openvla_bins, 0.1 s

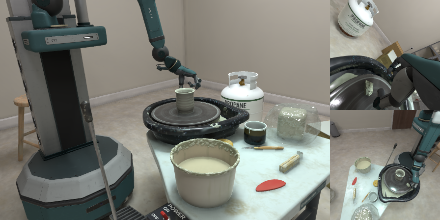R 126 -86 1175, 23 96 17, 91 -27 31, 30, tips 15 16 107, 16 78 107, 6 43 74. Camera 389, -6 -94 -34

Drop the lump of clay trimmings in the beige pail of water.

128 130 128 136 136 135 79 128 128 128 128 128 128 128 128 128
